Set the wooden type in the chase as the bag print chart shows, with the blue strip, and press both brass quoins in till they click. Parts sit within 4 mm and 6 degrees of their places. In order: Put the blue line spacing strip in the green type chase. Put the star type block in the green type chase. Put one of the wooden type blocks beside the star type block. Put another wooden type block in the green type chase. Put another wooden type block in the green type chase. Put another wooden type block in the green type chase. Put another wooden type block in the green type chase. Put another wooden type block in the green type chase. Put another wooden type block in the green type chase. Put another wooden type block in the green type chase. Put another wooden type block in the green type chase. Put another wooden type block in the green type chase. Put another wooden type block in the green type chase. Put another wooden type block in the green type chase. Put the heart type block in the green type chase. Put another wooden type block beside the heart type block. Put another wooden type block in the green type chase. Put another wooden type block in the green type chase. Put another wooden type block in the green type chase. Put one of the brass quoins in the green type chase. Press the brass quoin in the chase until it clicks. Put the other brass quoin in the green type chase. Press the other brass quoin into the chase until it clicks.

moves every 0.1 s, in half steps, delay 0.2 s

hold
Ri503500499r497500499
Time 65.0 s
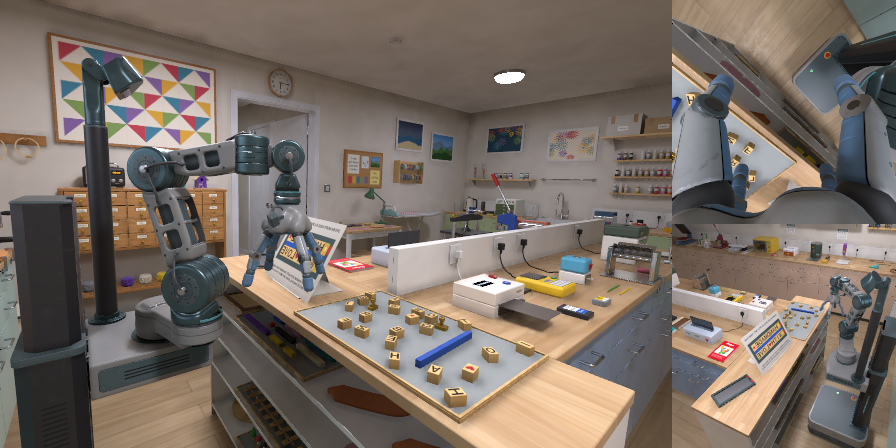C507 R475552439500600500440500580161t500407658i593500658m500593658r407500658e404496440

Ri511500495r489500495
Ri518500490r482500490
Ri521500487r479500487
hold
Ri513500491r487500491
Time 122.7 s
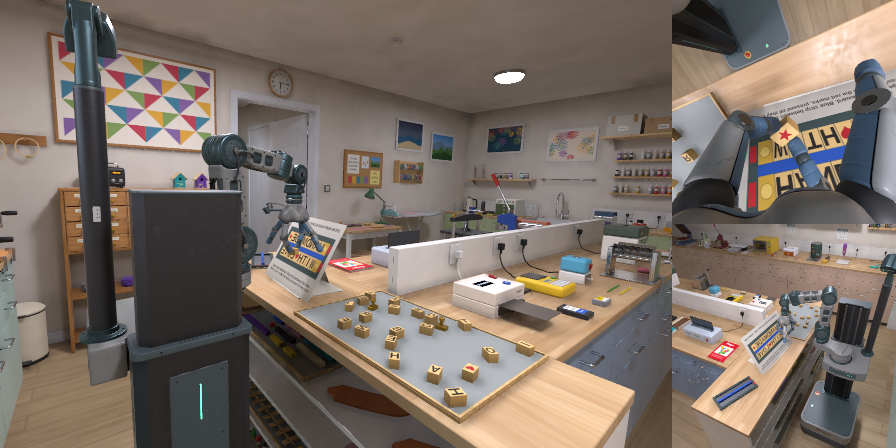C507 R462559553499600501550500587021t500481658i613500646m500520657r387500646e422481493

B566500502
B566500502
B565500502
B561500502
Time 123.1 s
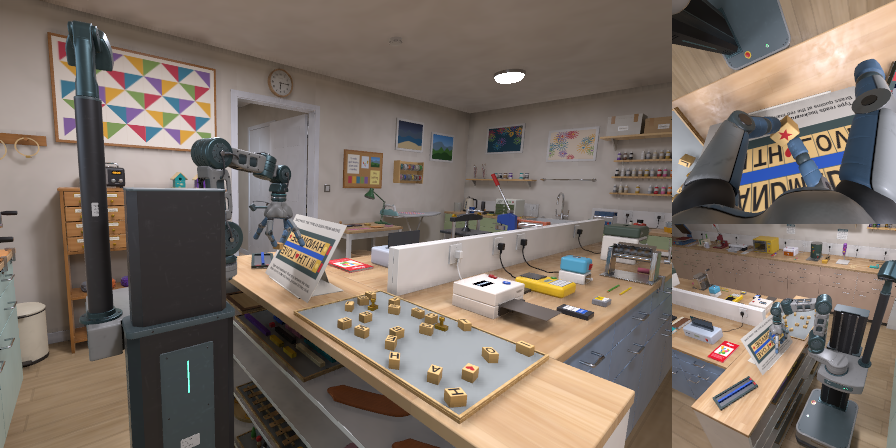C507 R444559576500600500549500587021t500481658i613500646m500520657r387500646e405481516

B555500501
B548500501
B541500501
B532500501
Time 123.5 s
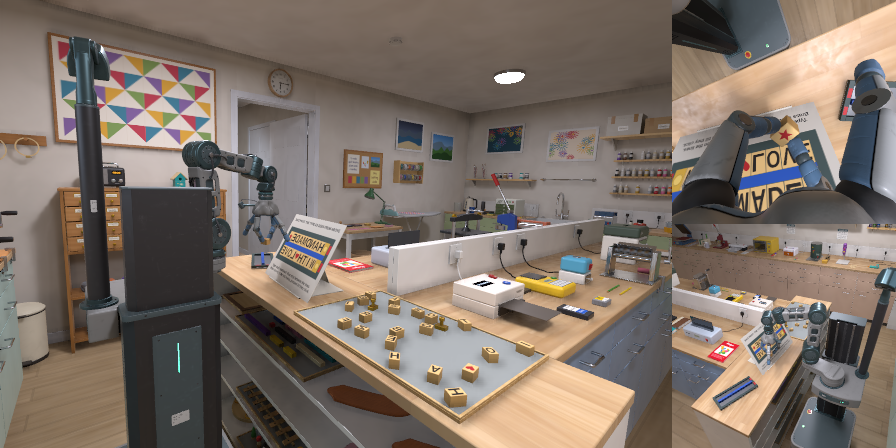C507 R428559597500600500549500587021t500481658i613500646m500520657r387500646e388481537

B522500500
B511500500
hold
hold
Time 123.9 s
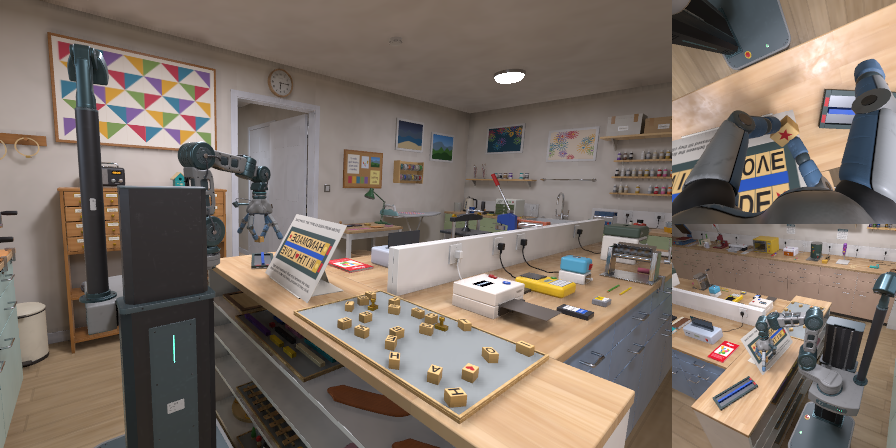C507 R420559607500600500549500587021t500481658i613500646m500520657r387500646e379481549

hold
hold
R494502513500502500500
R488506531500506500500
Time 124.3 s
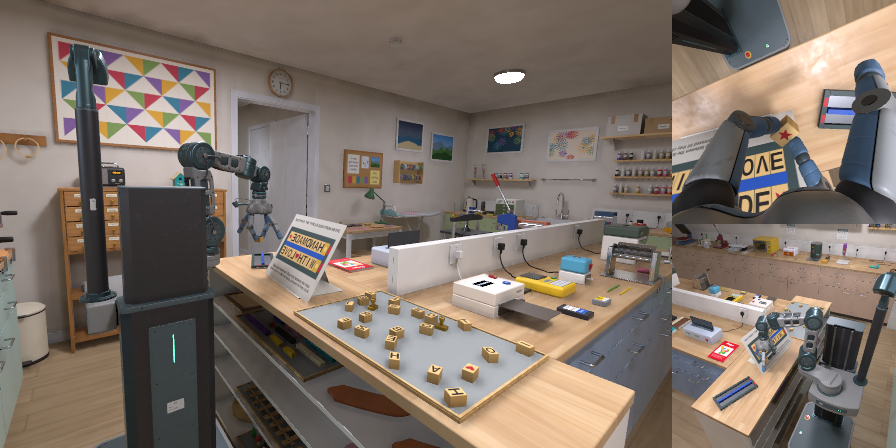C507 R420559607500600500549500587021t500481658i613500646m500520657r387500646e379481549

R475510560500512500500
R466514584500516500500
R459520604500518500500
R459524614500516500500
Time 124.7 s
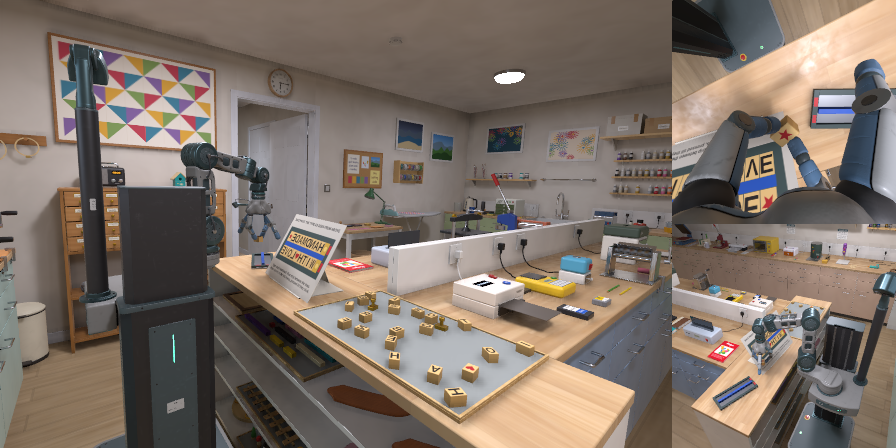C507 R416560616499600500554500584021t500481658i613500646m500520657r387500646e379480554

R464526617
R470530618502496500500
R483536620502474500500
R495542619502454500500
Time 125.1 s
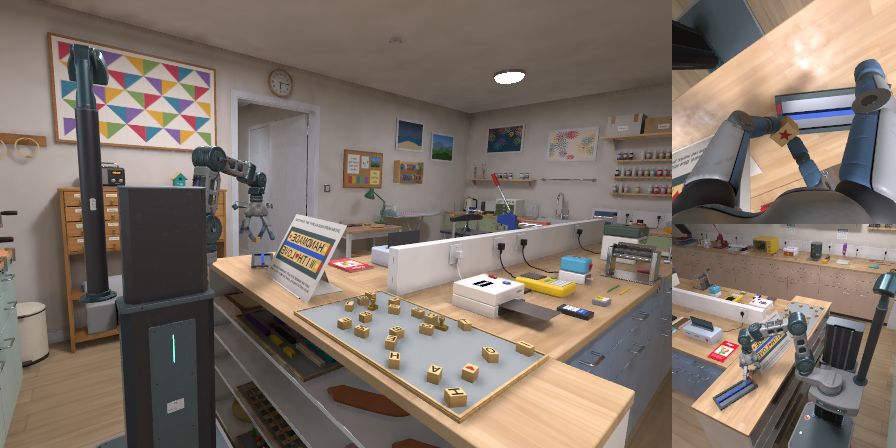C507 R409566640499600499561501579021t500481658i613500646m500520657r387500646e381481574

R509548615502440500500
R514548609504432499500
R516546603504430499500
R515544595504434499500
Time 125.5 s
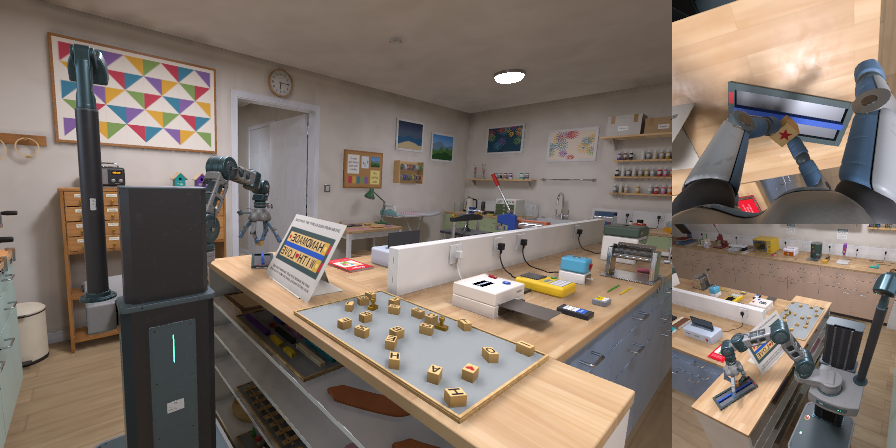C507 R408575664499600499531501595021t500481658i613500646m500520657r387500646e384489597

R514538579502444498500
R512528563504456497500
R509518543504470499500
R507512525502480500500
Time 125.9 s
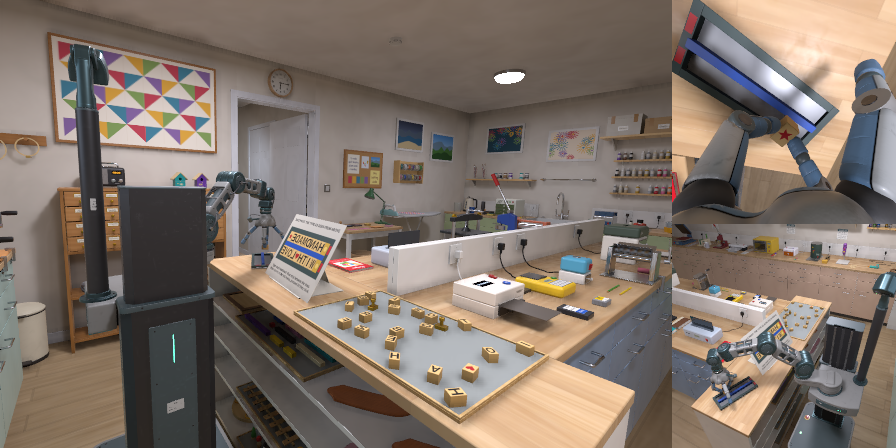C507 R411583683499600499488501599021t500481658i613500646m500520657r387500646e387503615

R504506511
hold
hold
R500498500
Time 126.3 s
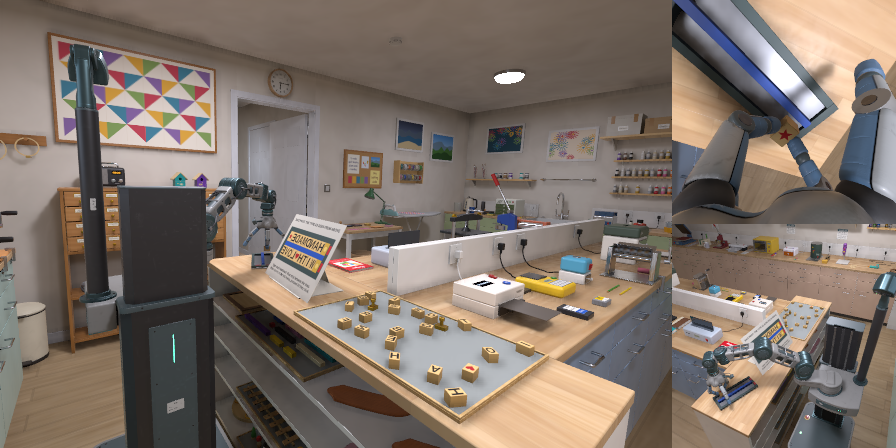C507 R412586688499600500476500597021t500481658i613500646m500520657r387500646e388510621

hold
hold
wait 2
R502512502
R504522501
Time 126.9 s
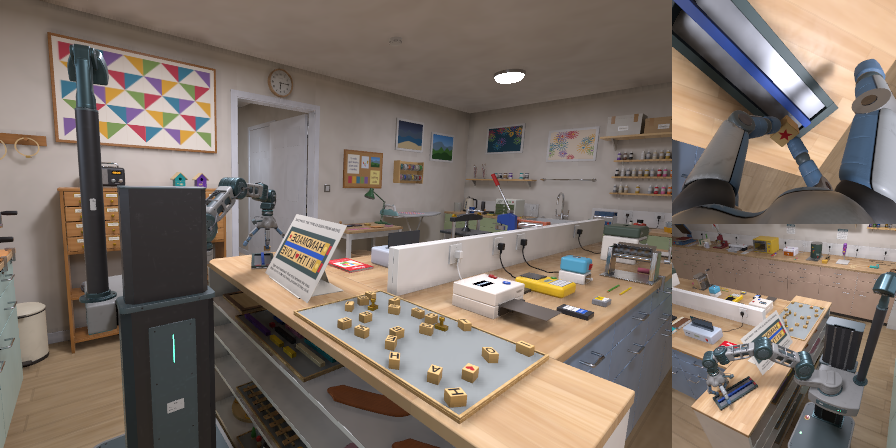C507 R412585688500600500476500597021t500481658i613500646m500520657r387500646e388510620

R504526501500502500500
R500520500
R496512499
R491508498
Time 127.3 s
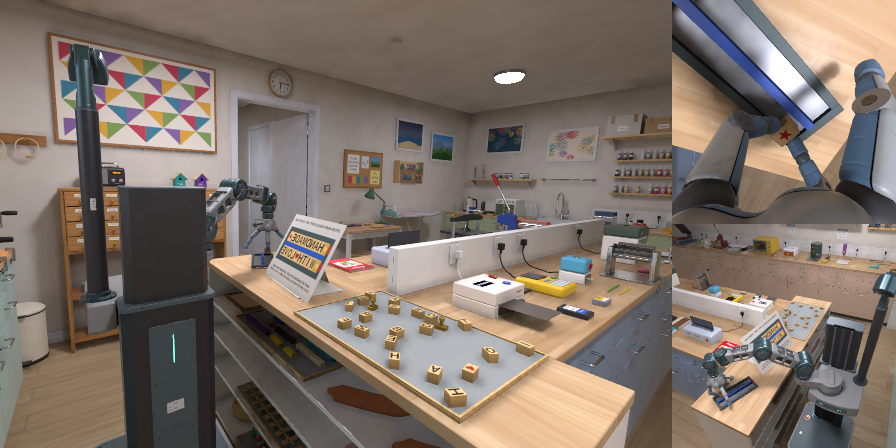C507 R413590688500600500477500597021t500481658i613500646m500520657r387500646e389511621

R495508497
R498508500
R500512502
R500514502e506510501
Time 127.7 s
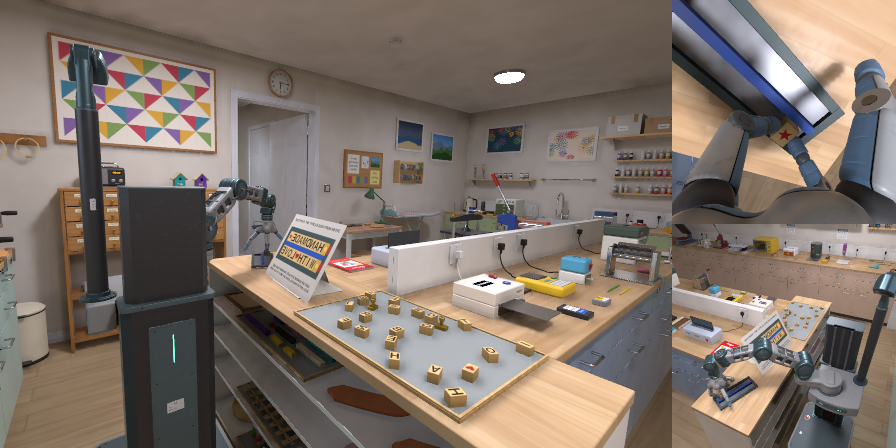C507 R412592688500600500477500597021t500481658i613500646m500520657r387500646e388511621

R500510500
R502506500
hold
hold
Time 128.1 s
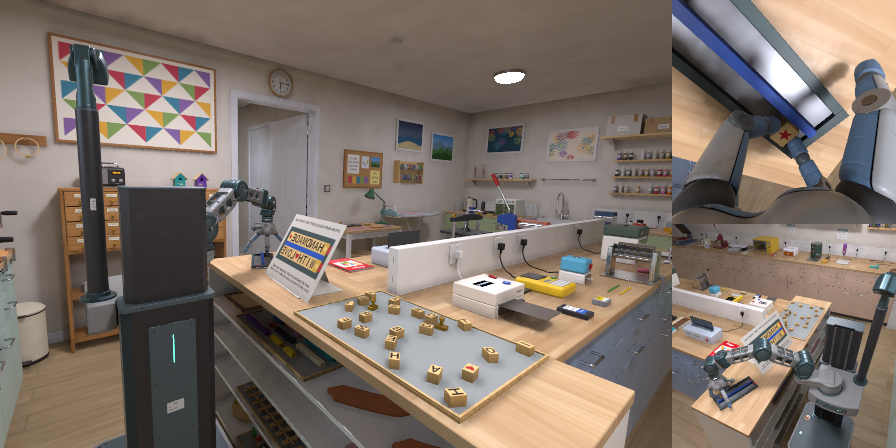C507 R412594688500600500477500597021t500481658i613500646m500520657r387500646e389512621

R500500500
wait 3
Rt500501499
Rt500501500m500499500
Rt500499500m500501500
Rt500497500m500504500
Rt500496500
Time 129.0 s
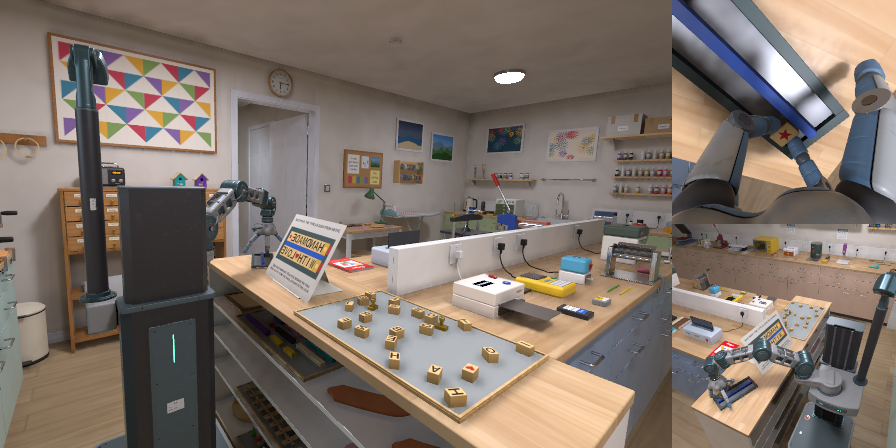C507 R412594688500600500477500597022t500480658i613500646m500521658r387500646e389513621

Rt500497500
Rt500498500i505500496m500501500r495500496
Ri507500495r493500495
Rr493500495
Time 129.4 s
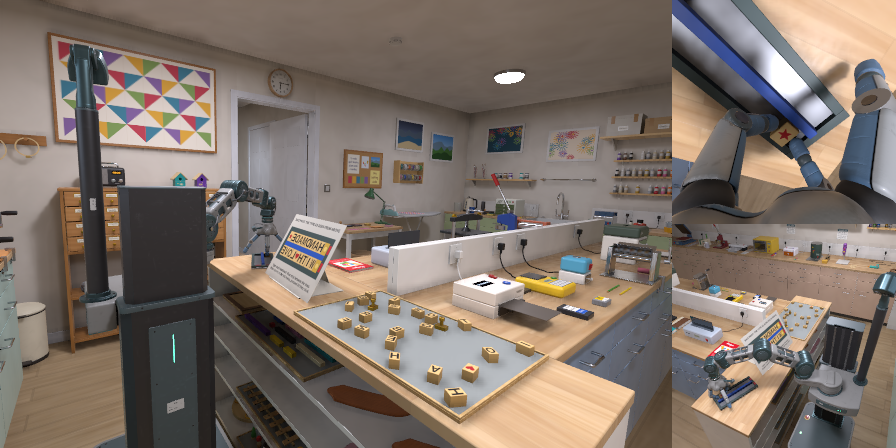C507 R412594688500600500477500597029t500477658i613500646m500524658r386500646e389513621

Ri505500497r495500496
Ri504500496r496500496
Rr497500497
hold
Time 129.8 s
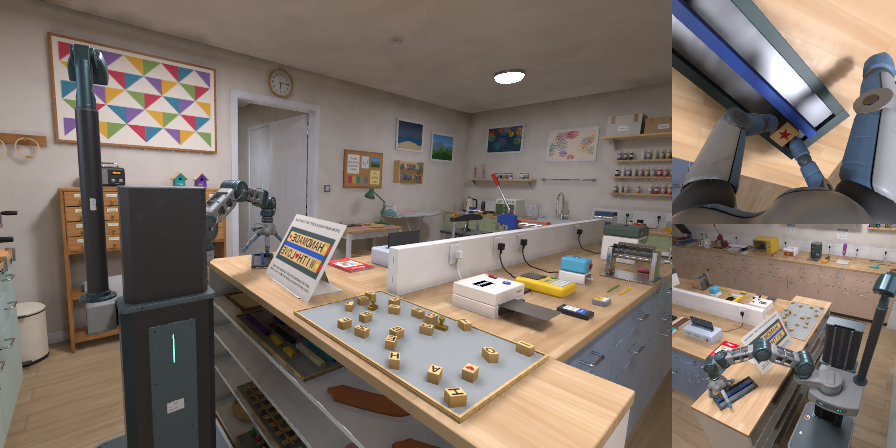C507 R412594688500600500477500597029t500476658i621500641m500524658r379500641e389513621

Ri501500499
R500492500
R500478500
R500458498
R499440494
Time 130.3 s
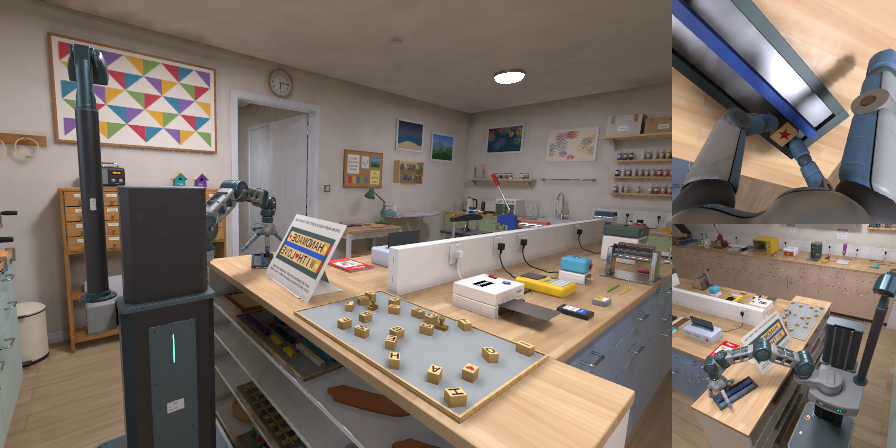C507 R412594688500600500477500597029t500476658i624500639m500524658r377500638e389513621

R495434476500496498500t500503499m500496499r501500501
R492444449500494500500i498500502m500496498r502500502
R490452418500492500500t500502499i499500500m500497499r500500501
R490454396498490500500t500499501i501500499m500501501r499500499
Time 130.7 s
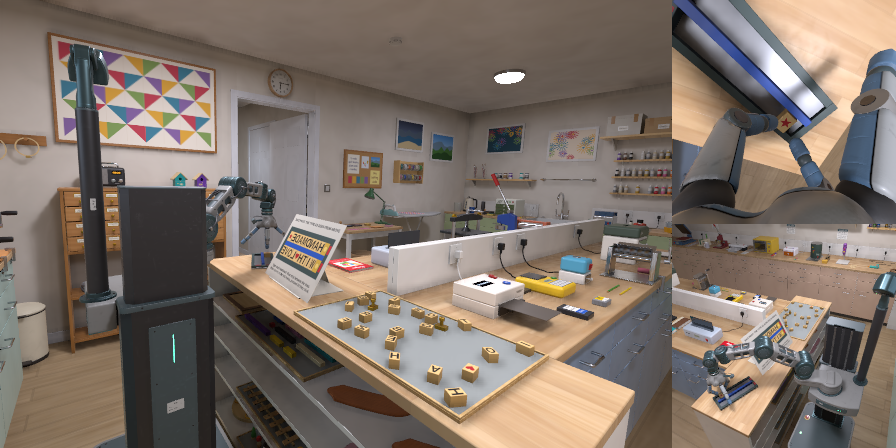C507 R411583686500600500475500597028t500476657i624500638m500524657r377500638e388507618

R486452387498490500500t500499501
R485452383498490500500i501500499e496440387
R488454380498490500500
R492454379496490503500
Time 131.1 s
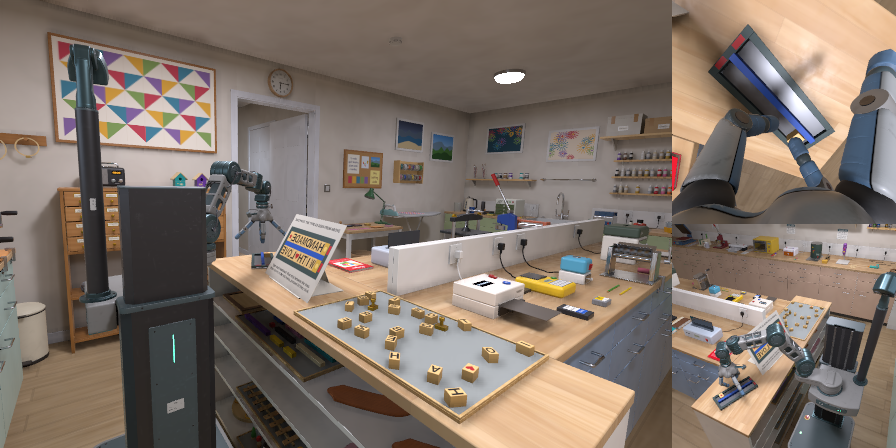C507 R409573667501600501469499595026t500477658i624500638m500522657r376500638e386492599

R493456381496492503500
R497458380
R504460377
R512462377498504500500
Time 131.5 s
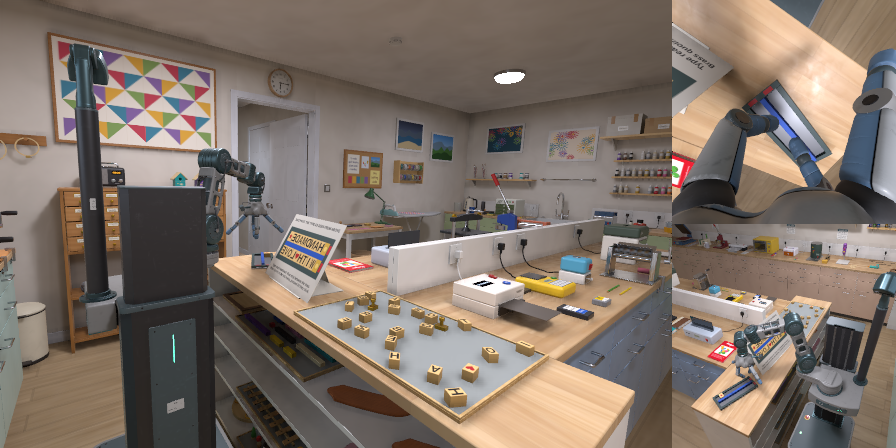C507 R407563642501600501463499593027t500477658i624500638m500523658r376500638e384482574

R521468380498510500500
R533474381496516503500
R544480383496522503500
R551486388498528500500e484508430
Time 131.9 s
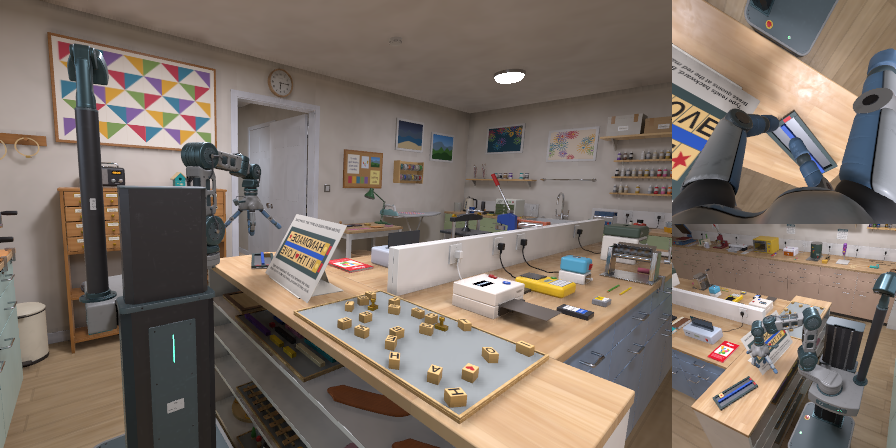C507 R409556616501600502465499594027t500477658i624500638m500523658r376500638e380480550

R549490398498528500500e487506444
R544492416498526500500
R535494440498520500500
R523498461498512500500
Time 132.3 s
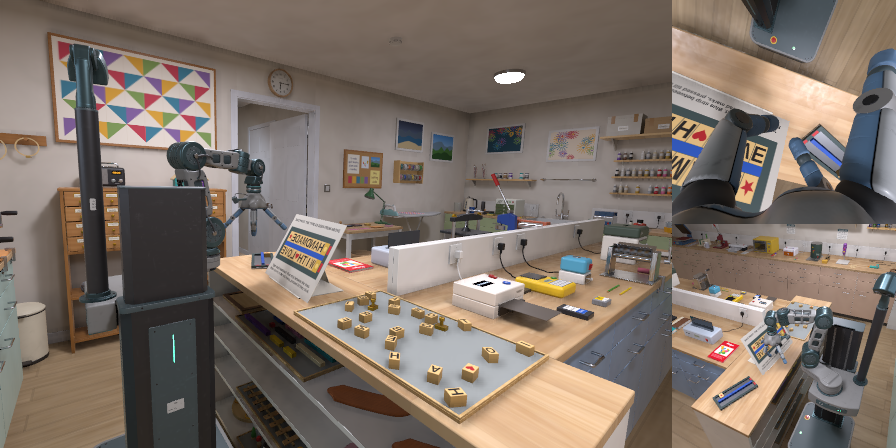C507 R419552593500600501482499598027t500477658i624500638m500523658r376500638e376482534

R512498479498506500500
R505500493
hold
R500500500
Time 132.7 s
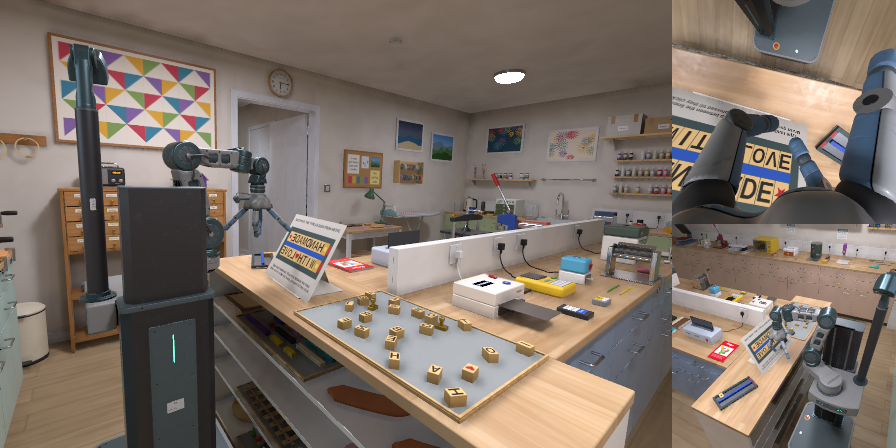C507 R424552583500600501492499600027t500477658i624500638m500523658r376500638e374482531

hold
hold
B492500500
B477500499
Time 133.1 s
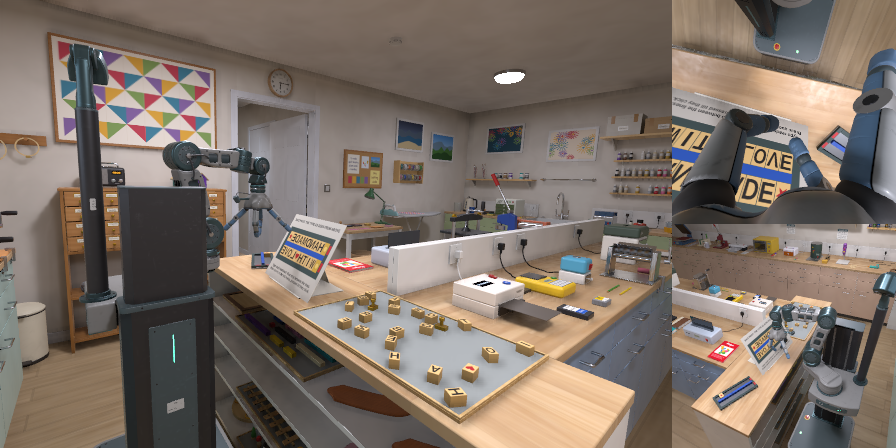C507 R424552583500600500493500600027t500477658i624500638m500523658r376500638e374482531

B462500498
B452500496
B447500496
B447500496
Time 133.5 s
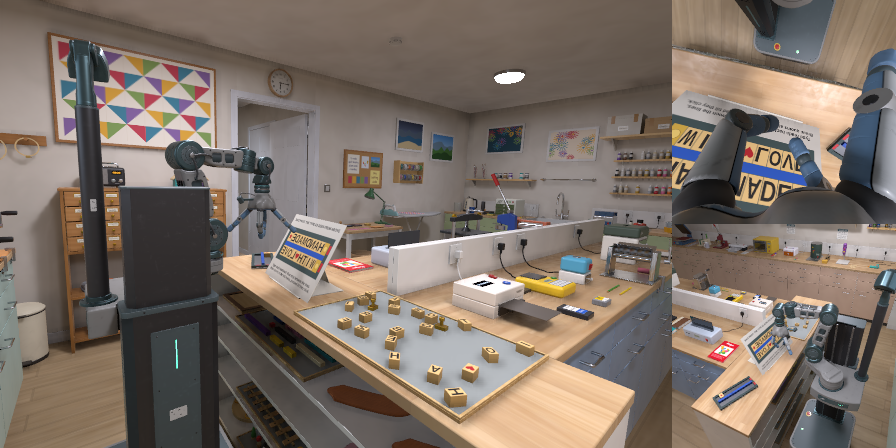C507 R432552573500600500493500600027t500477658i624500638m500523658r376500638e380482524

B453500497
B463500497
B478500498
hold
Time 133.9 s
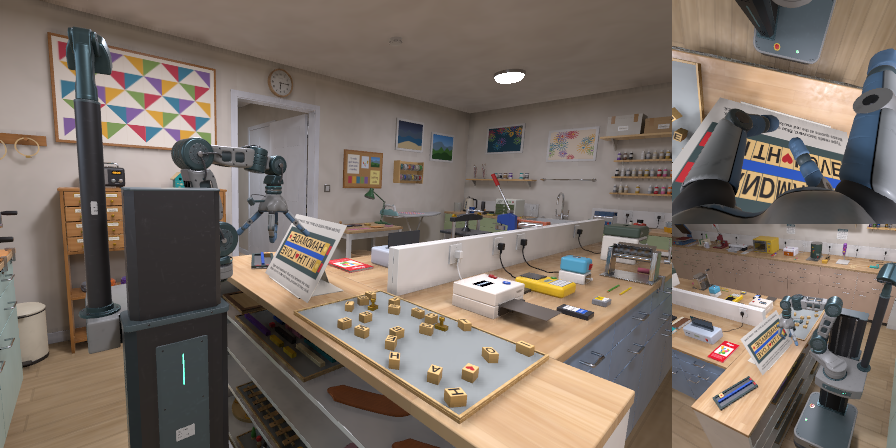C507 R446552555500600500494500600027t500477658i624500638m500523658r376500638e394482506

hold
hold
hold
hold
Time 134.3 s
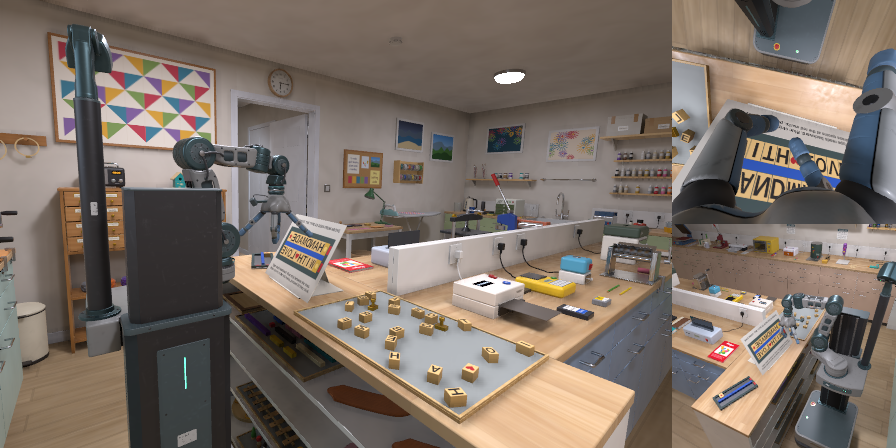C507 R448552553500600500494500600027t500477658i624500638m500523658r376500638e397482501

hold
R510502490500504500500
R522504477500508500500
R543506459500514500500
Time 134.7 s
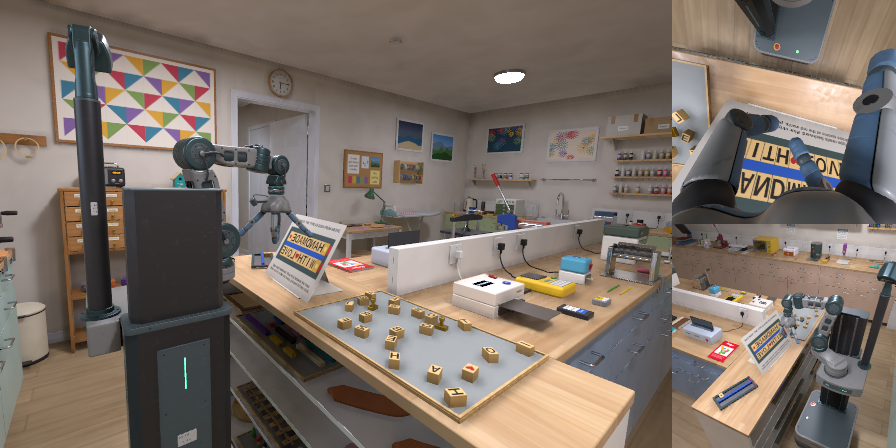C507 R448552552500600500494500600027t500477658i624500638m500523658r376500638e397482501

R564508442500518500500
R580512429500518500500
R588516421500516498500
R595518422500508498500
